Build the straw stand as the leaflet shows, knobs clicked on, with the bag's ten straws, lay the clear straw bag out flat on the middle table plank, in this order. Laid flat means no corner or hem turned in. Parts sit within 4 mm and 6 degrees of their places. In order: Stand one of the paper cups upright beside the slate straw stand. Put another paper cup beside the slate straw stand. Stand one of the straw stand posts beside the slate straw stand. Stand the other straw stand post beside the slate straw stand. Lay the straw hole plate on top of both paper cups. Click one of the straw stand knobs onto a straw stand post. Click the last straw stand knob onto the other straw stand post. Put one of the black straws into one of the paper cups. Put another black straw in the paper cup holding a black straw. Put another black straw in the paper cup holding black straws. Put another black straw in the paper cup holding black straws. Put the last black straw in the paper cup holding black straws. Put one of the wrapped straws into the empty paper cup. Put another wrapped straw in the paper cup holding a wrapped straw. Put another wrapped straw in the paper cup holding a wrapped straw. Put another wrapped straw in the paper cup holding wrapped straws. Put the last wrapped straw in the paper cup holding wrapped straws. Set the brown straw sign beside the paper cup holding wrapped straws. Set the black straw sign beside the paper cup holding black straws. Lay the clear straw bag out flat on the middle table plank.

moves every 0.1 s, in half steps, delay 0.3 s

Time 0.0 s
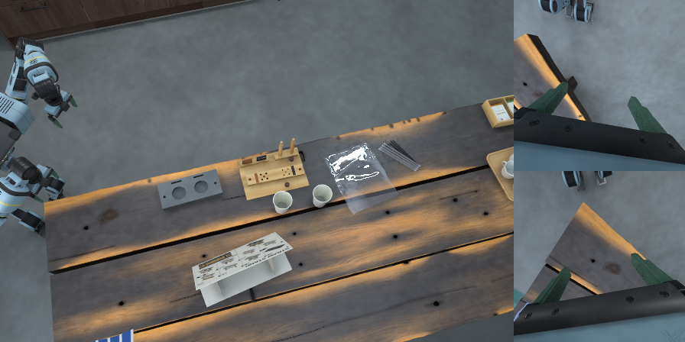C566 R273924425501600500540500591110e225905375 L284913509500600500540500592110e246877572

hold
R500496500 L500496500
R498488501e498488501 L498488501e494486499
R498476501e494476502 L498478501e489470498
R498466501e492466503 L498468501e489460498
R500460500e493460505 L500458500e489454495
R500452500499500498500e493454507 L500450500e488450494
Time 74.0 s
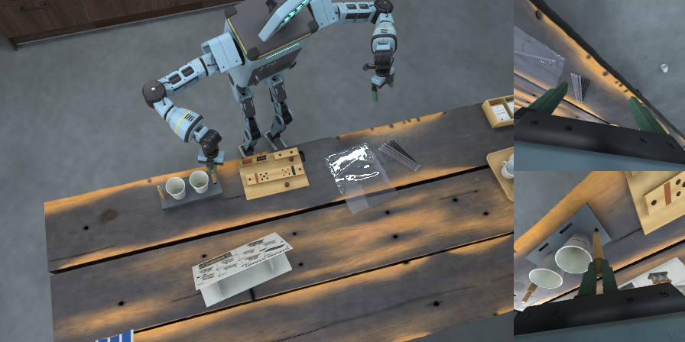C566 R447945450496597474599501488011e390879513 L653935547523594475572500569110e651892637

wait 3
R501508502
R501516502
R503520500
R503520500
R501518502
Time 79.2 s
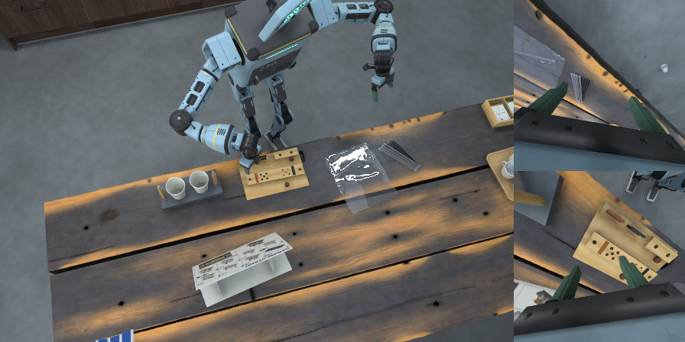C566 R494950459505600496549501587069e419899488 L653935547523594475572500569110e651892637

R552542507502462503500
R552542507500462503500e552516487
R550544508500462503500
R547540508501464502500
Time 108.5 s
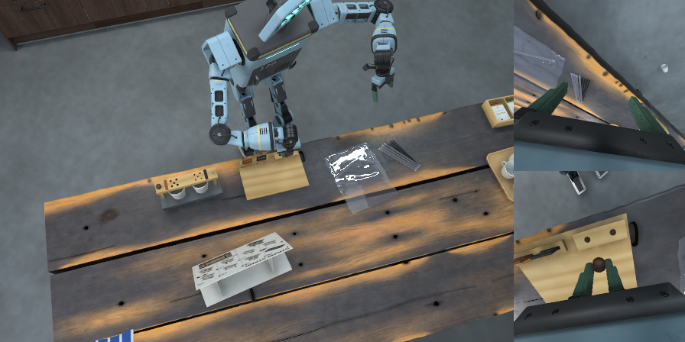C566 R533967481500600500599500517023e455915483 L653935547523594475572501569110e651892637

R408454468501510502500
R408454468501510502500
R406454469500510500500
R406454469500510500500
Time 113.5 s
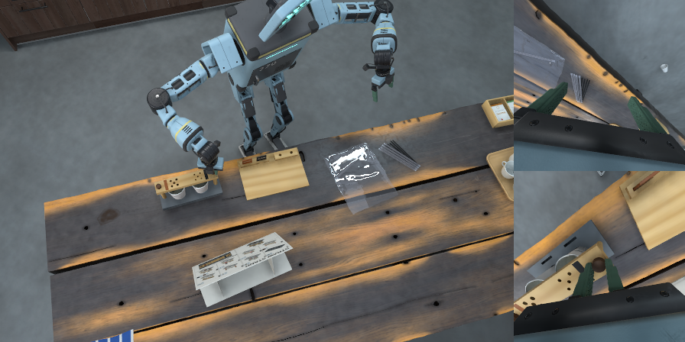C566 R447950451500600499599500488022e394885507 L653935547523594475572500569110e651892637

hold
hold
hold
R500502500
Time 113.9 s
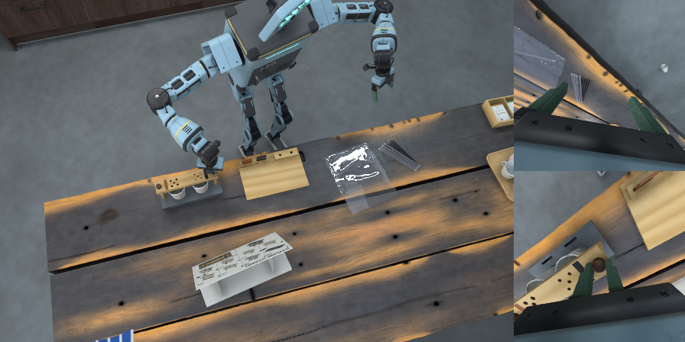C566 R447949452500600499599500488022e394884507 L652935547523594475572500569110e651892637

R500504500502500499514
R500504500
hold
hold
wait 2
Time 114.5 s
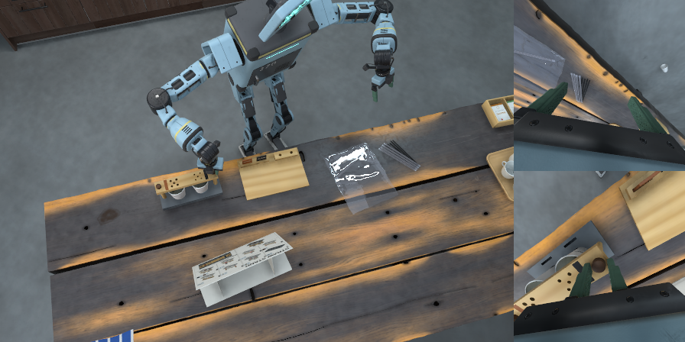C566 R447950451500600500599500488036e394885507 L653935547523594475572500569110e651892637

R500482500497496500500 L513508511501496502460
R503458500493492497500 L526520523503492505460
R511428505491486494500 L545534542506488508460
R520412515490478493496 L560544556508484511460
R537408525489476491500 L570548563509482513460
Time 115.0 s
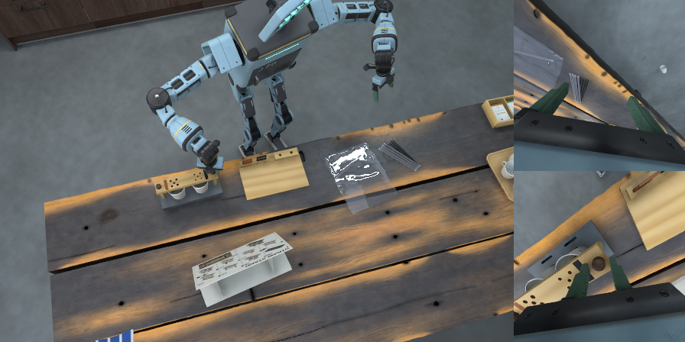C566 R447947451501600499599499490036e394884508 L654936549523594476571501571099e650892638

R555418532489476491500 L570550563509482513463
R574438535487476492500 L569550562508480511500
R591460538487474492500 L569550562508480511500
R598472538489476491500e528518463 L569548562509480513500
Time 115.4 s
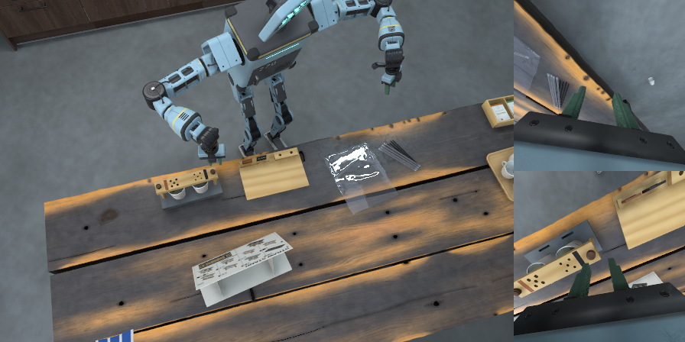C566 R453929455507599491600493505032e391879511 L667945560517597484562502578042e649888645

R601474538489476491500e539520455 L569550562509480513500
R601474538489476491500e544522451 L568550560508482511500
R602478540489476491500e553524447 L564546558508482511500
R601478538487476492500e561524444 L551538547507486510500
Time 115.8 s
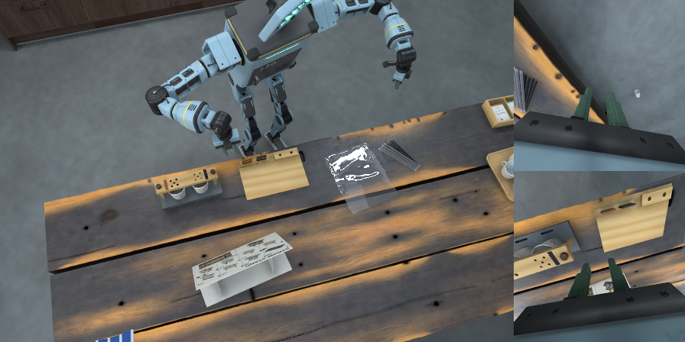C566 R472920464516597483596489524032e394881507 L682956574509599493549502587026e648886648

R600476539487476492500 L536526533505490507500
R601474538489476491500 L522516521502494503500
R601476538489478491500 L513510511501496502500
R601476541489476491500 L506504505
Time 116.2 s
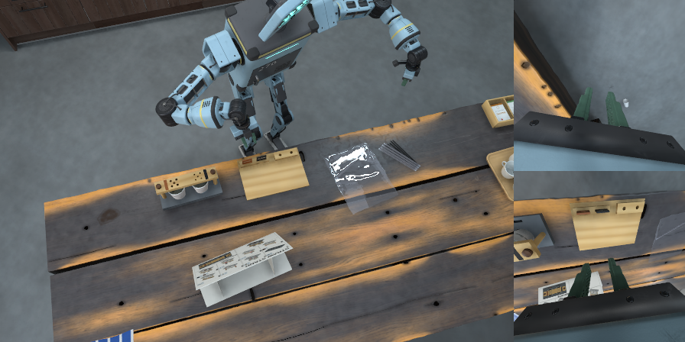C566 R494914472525594477590487542032e405886495 L694965585501600499539501592026e648890646

R600474539487476492500 L502502503502498499500
R600474539487476492500e597498460 L501500502
R602474540489476491500e597494467
R601476541489476491500
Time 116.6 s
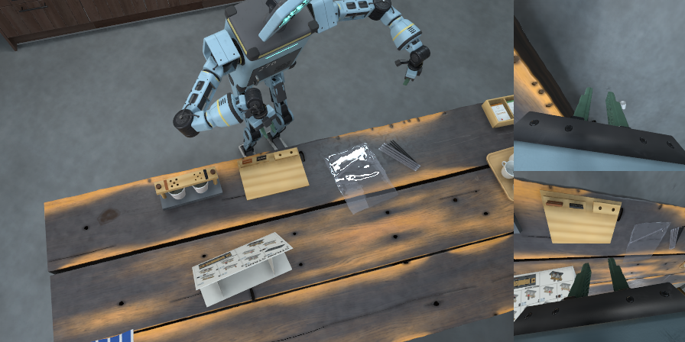C566 R516909481535590475580486559032e424890484 L697967587500600500536501593026e649892644

R601474541489476491500
R601474541487476489500
R601474541486476490500
R601474541487478492500
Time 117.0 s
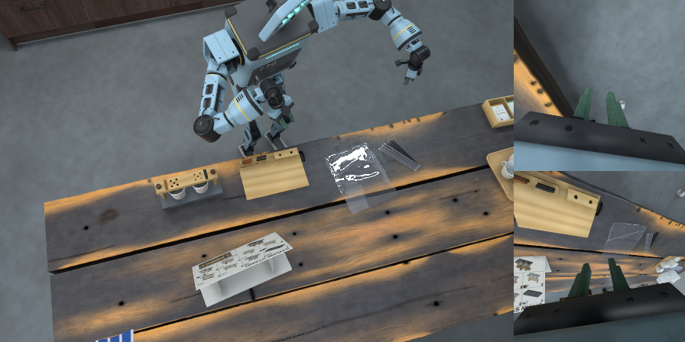C566 R537903490544586474567488573032e446889477 L697967587500600500536500593026e649892644

R602474543489476491500
R602474543487476489500e584480511
R600474539487476489500e579478515
R598474541489476491500e577480518
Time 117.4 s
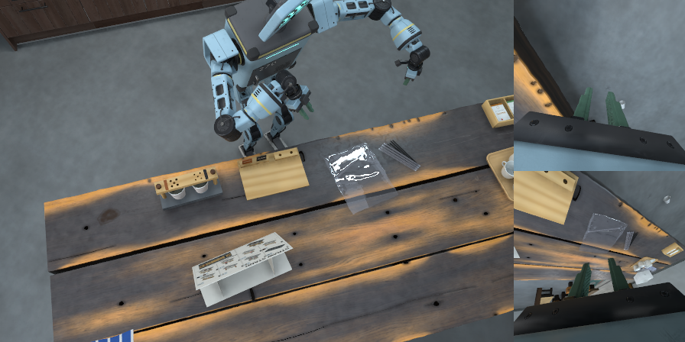C566 R559898499554580474553491584032e468887476 L697967587500600500536500593026e649892644

R592474540489478491500e571482523
R577478531490482493500
R555484522493486493500
R534494513497492495500
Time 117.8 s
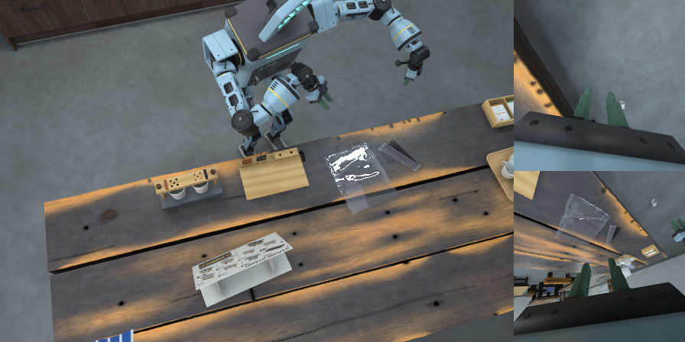C566 R581892508563574478537496593032e486883479 L697967587500600500536500593026e649892644

R517496507498496497500
R508496504
hold
R502500499
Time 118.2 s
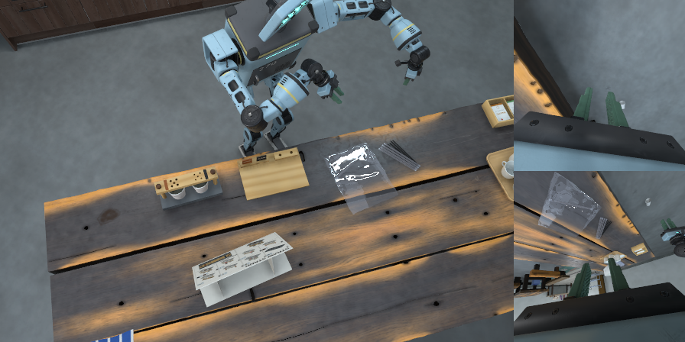C566 R591889513567571480529500596032e495881483 L697967587500600500536500593026e649892644

hold
hold
hold
B500501497
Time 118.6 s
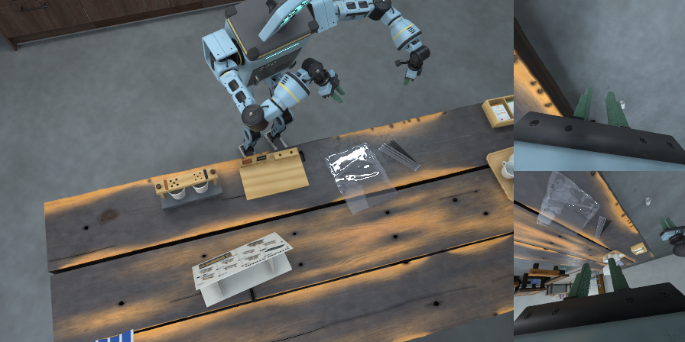C566 R592889513568571480528500596032e496880483 L697967587500600500536500593026e649892644

B500503487
B500505472
B500508458
B499511446
B499513437
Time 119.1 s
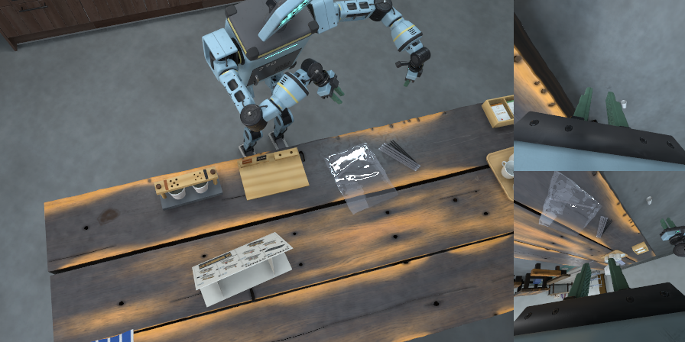C566 R591889512568571479530500595032e495880484 L697967585500600500537500593026e650892643

B500514430
B500515427
B500515427
R500500500 B500514430
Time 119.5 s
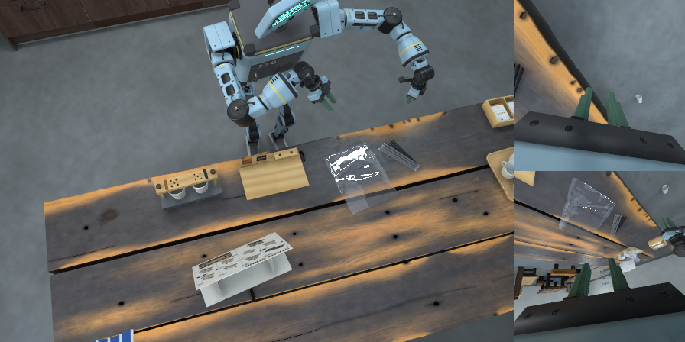C566 R579889502563571467546500589032e481880489 L696967554500600500553500585026e659892623

B500513436
B500511445
B500509457
B500506470
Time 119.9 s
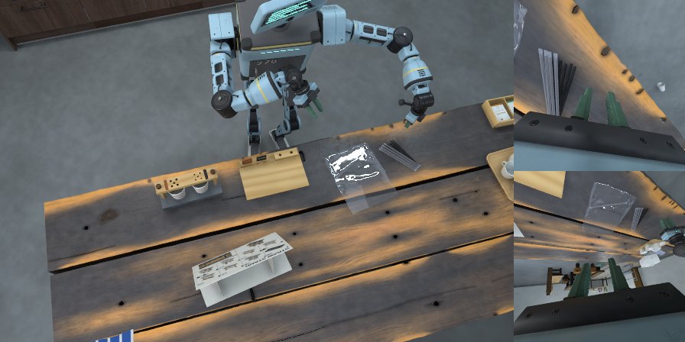C566 R563889492554571455564500577032e464880501 L688967518500600500570500571026e666892593

B500503484
hold
hold
hold
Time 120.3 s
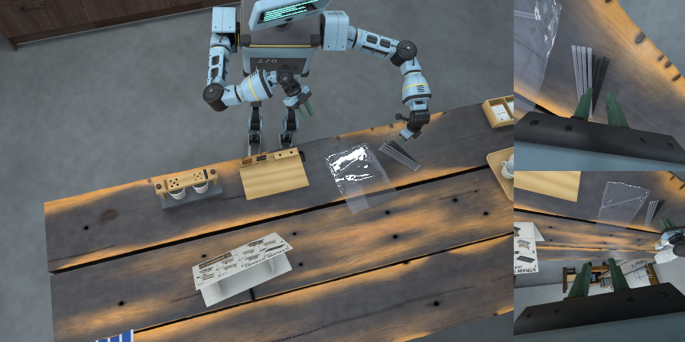C566 R553889488549571449573500569032e455880510 L681967499500600500578500563026e668892574

hold
hold
hold
Le498514504
Le496524505
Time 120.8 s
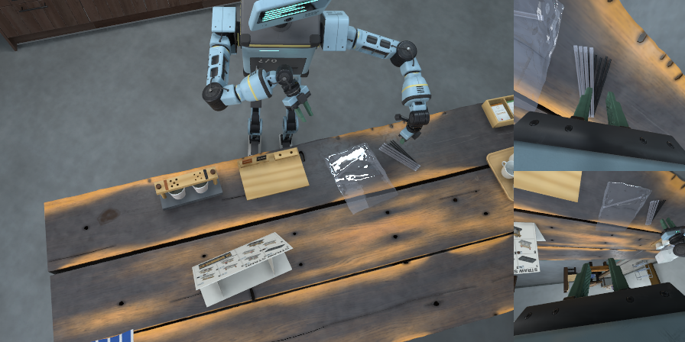C566 R553889488548571448573500569032e455880510 L681967499500600500578500562026e668892573

L500502500e496526505
Le495528503
Le493532505
Le491534504
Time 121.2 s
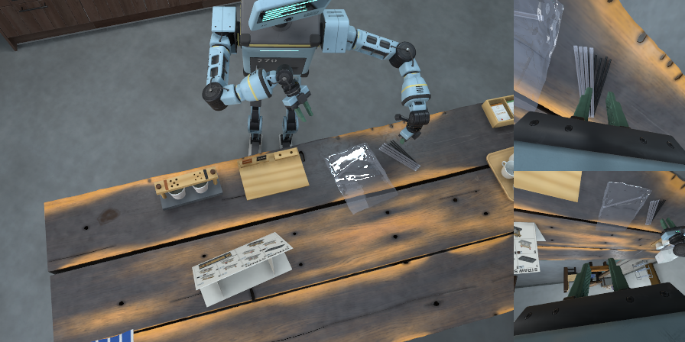C566 R553889488549571448573500569032e455880510 L681967499500600500578500563026e668894573

Le490540503
Le487544502
Le483548500
Le480548497
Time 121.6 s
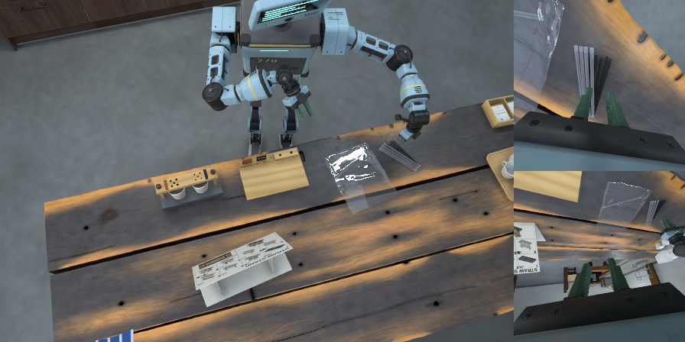C566 R553889488549571448573500569032e455880510 L681967499500600500578500563026e666901574

Le477552495
Le474552491
Le470550489
Le467548484
